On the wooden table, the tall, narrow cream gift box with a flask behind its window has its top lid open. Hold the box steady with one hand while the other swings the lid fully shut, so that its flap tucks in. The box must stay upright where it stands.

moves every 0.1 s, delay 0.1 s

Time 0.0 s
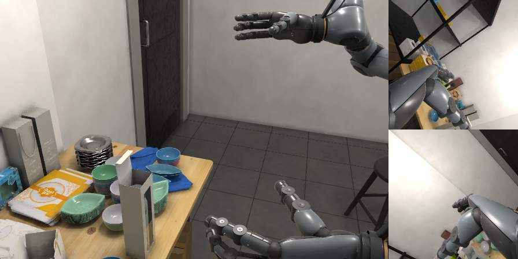C528 R539542452416505446446503584096t517487622i529606624m506607625r482607621e642578517 L522578336445500583582482555096t517513622i529394624m506393625r482393621e643617286

hold
Rt507504501i500503499m500501500
Rt537526501i501512494m500509498r500504499
Rt558556488i503527483m500525493r499513495
Rt552582468i504532476m500533487r497528485
Rt513589453i503524481m500531484r497530480
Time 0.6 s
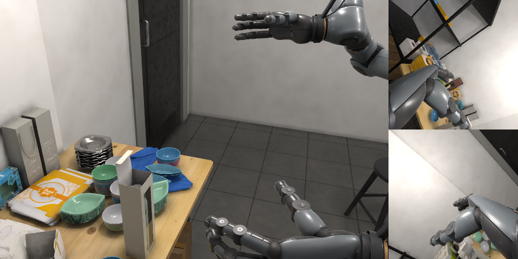C528 R539541452416505446446504584084t565522619i531622616m506624621r481615618e642578517 L522578336445500583582482555096t517513622i529394624m506393625r482393621e643617286

Rt484566462m500522484
Rt481532481i501506494m500509492r499509492
Rt489510495i500501498
Rt498501500i498485508m500488508r500496504
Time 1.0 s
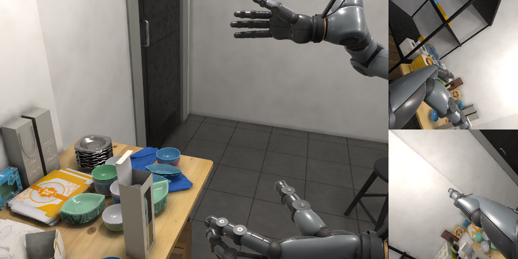C528 R539541452416505446446503584029t564599576i533638602m506650605r478641600e642578517 L522578336445500583582482555096t517513622i529394624m506393625r482393621e643617286

Rt501498502i496460511m500465514r502477513
Rt503496503i495450502m500448508r504454512
Rt503496503i496461494m500454500r505450503
Rm500469492r503463494
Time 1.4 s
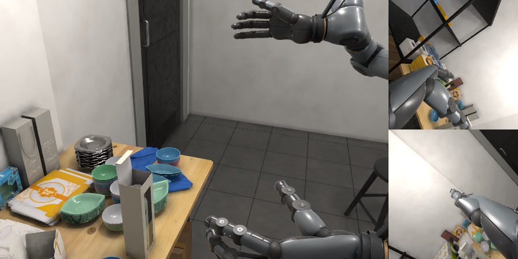C528 R539541452416505446446503584000t565597578i528593610m506606618r482607614e642578517 L522578336445500583582482555096t517513622i529394624m506393625r482393621e643617286

Ri499493497m500486495
Ri500498499r501493497
Rr500497498
R498503499502499500500r500498498 L496504503501500502500
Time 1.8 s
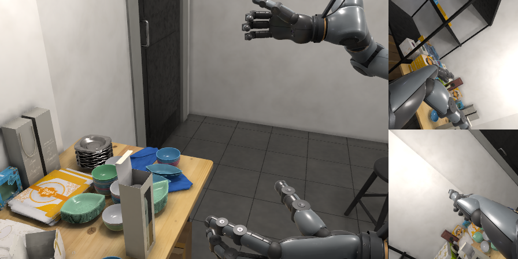C528 R539541452416505446446503584000t566595579i527581605m506585611r484581607e642578517 L522578336445500583582482555096t517513622i529394624m506393625r482393621e643617286

R494507496505498499500 L490511507503499505500
R488513493509497497500 L482519512504498508500
R483517490512496497500 L476525517505498510500
R480521489515495496500 L471531522504499511500
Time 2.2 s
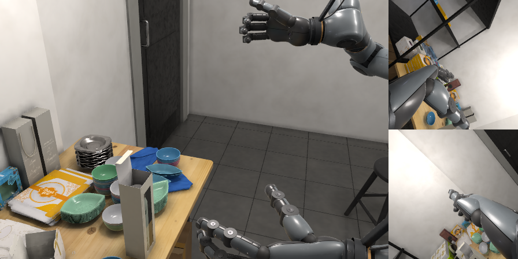C528 R535546450418512444444497582000t567595579i527581605m506585611r484579605e639577517 L516584340444491582582488555096t517513622i529394623m506393625r482393621e639623290

R479523488517495496500 L468534524503499511500
R479523487517494496500 L468535525501500510500
R479523486517494496500 L468535526499501508500
R479523487517494496500 L468534525497502507500
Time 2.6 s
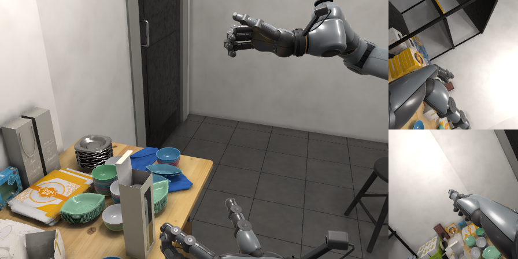C528 R526556445424531443436480575000t567595579i527581605m506585611r484579605e632577515 L503598351446480582584500555096t517513622i529394623m506393625r482393621e624623289

R478523487517494495500 L467534525495504506500
R478523488517495495500 L467533526493505504500
R478523487517494496500 L468532526492506502500
R479523488517494496500 L469531527490508500500
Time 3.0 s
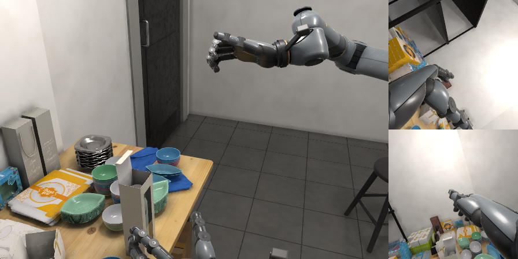C528 R517567439431550447429467562000t567595579i527581605m506585611r484579605e624576512 L489613363454483587587511548096t517513622i529394623m506393625r482393621e602617288

R479523488517495496500 L469531527487509498500
R478523488517494496500 L471530527486510497500
R477523488517494496500 L473528526486511496500
R477523489517494496500 L475525525486511495500
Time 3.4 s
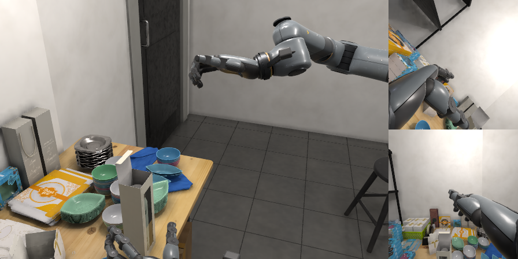C528 R508578434439566457422457545000t567595579i527581605m506585611r484579605e614574507 L477627375467500595593517532096t517513622i529394623m506393625r482393621e581606292

R478523489517494496500 L477523524486511495500
R477523489517495496500 L479522523485511495500e458464526
R477522490517495496500 L482521522486511494500e460462532
R477523490517494496500 L484519520486511493500e464465537
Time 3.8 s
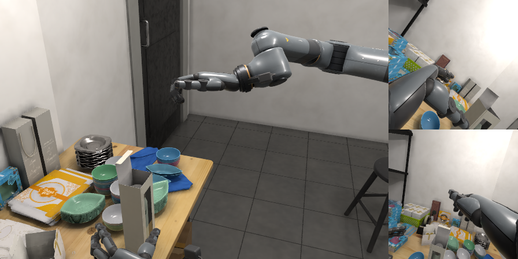C528 R499587430445578469417453529000t567595579i527581605m506585611r484579605e607573502 L468637384483518597598516514096t517513622i529394623m506393625r482393621e567596300

R476523490517494496500 L485519521486512493500e468470545
R475523492517495496500 L487518521486512493500e473479550
R475522494517495496500 L488517522487512494500e481489556
R475521495514495497500 L490517523489509495500e488499558
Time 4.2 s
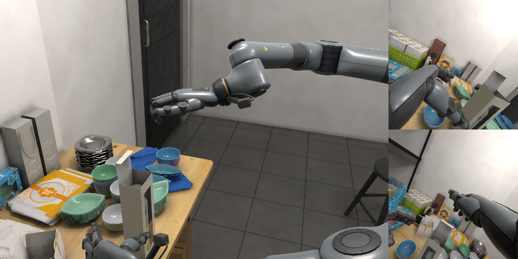C528 R487599426453588488412454507000t567595579i527581605m506585611r484579605e595570490 L462646394505539592600505492096t517513622i529394623m506393625r482393621e551583325

R475521497510496498500 L492518525492506496500e497514561
R478518500506498499500 L496516524e504521552
R483513502 L501512521
R489507502 L502508513
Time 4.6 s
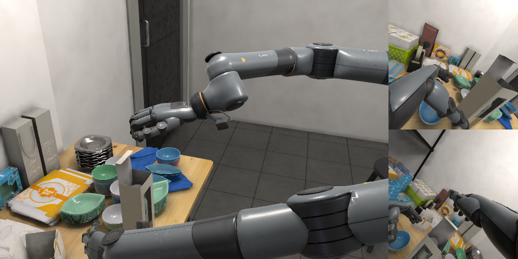C528 R477608425457590498410457496000t567595579i527581605m506585611r484579605e589571482 L459653404515547587599500483096t517513622i529394623m506393625r482393621e551590346

hold
hold
hold
R500500501 L500501501m500501500r500501500
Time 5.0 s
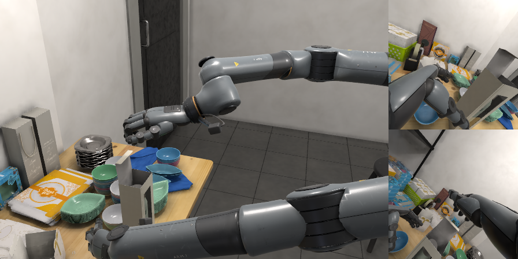C528 R475609425456590498410456496000t567595579i527581605m506585611r484579605e589571481 L460654406514547587599500484096t517513622i529394623m506393625r482393621e552591348

R497500502 L503504509t500496501i500504501m500505500r500505500
R493501503 L507508519500501500500
R489501503500500501500 L509509527i500504501m500505500r500505500
R487502505 L510509531t500494501i499506500m500505500r500505500
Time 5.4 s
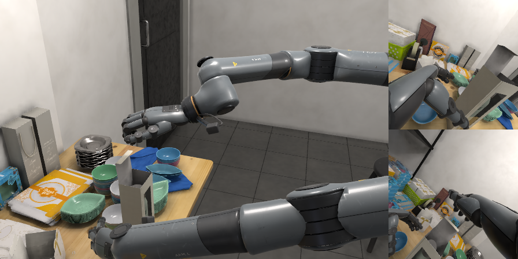C528 R473609426456590498410456496000t567595579i527581605m506585611r484579605e588571479 L461657411515547587599500483095t517509623i529398625m506397625r482398621e554594354

R485503506500500501500 L510506529t500492501m500505500r500505500
R484504506500500501500 L509504525i500505500m500505500r500505500
R483505505 L506503518t500496500i500505500m500505500r500505500
R484506505500500501500 L504502513t500497500i499506500m500505500r500505500
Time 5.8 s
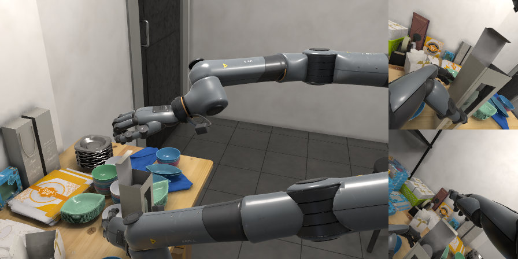C528 R466611429455589498411455496000t567595579i527581605m506585611r484579605e586572474 L465659423515547587599500483081t517501624i528404625m506403625r483404621e555594358

R485508506500500502500 L502501507t500497500m500505500r500505500
R486509506 L501500503t500496500i500505500m500505500r500505500
R488510504 Li499505500m500505500r500505500
R491510502500500501500 Lt500497500i499505500m500505500r500505500
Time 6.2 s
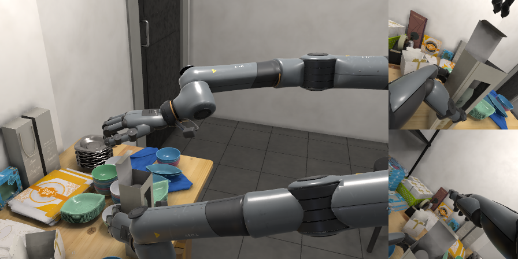C528 R459615431454589498411454496000t567595579i527581605m506585611r484579605e583574467 L466660426515547587599500483071t517498624i527411625m506409624r484410621e556595360

R494509501 Lt499496500i500505500m500505500r500505500
R497506501 Li500505500m500505500r500505500
R499503502 Lt500497500i500505500m500505500r500505500
Lt500497500i500505500m500505500r500505500
